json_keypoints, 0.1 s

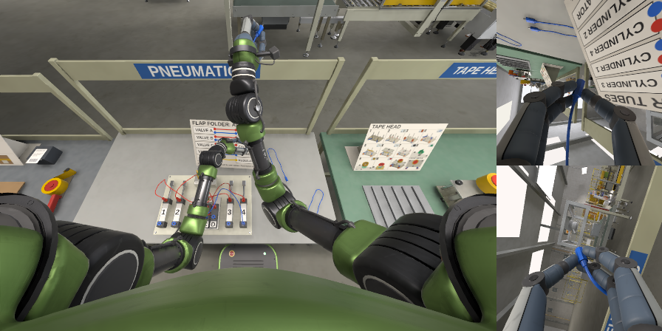R 657 -29 723, 96 -26 9, 0 -33 -95, 0, tips 0 -8 143, 12 13 147, -12 2 144. L 618 8 243, 39 -78 -49, 90 43 2, 4, tips 0 10 145, 12 -12 147, -12 -9 146. Base. Head 0 60. Camera 99 -7 937, 50 0 -87, 0 -100 0
{"right": {"points": [541.1, 1.8, 711.9, 656.6, -25.8, 732.0, 656.6, -32.3, 713.1], "thumb": [0.0, -8.3, 143.1], "index": [11.5, 13.4, 146.8], "middle": [-11.5, 2.3, 144.0]}, "left": {"points": [572.0, 101.5, 301.8, 629.1, 12.6, 243.6, 607.8, 2.4, 243.1], "thumb": [0.0, 10.3, 144.9], "index": [11.5, -12.0, 147.4], "middle": [-11.5, -8.8, 146.1]}, "base": [0.0, 0.0, 0.000], "head": [0.002, 1.046]}

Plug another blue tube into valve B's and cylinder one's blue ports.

{"right": {"points": [542.2, 7.1, 711.5, 657.7, -20.5, 731.6, 657.6, -27.1, 712.7], "thumb": [0.0, 3.7, 137.5], "index": [11.5, -1.7, 140.4], "middle": [-11.5, -4.0, 140.9]}, "left": {"points": [572.6, 105.4, 300.9, 628.1, 15.5, 243.1, 610.0, 6.9, 242.7], "thumb": [0.0, -1.3, 139.8], "index": [11.5, 1.4, 141.9], "middle": [-11.5, -2.1, 143.6]}, "base": [0.1, 0.6, 0.000]}
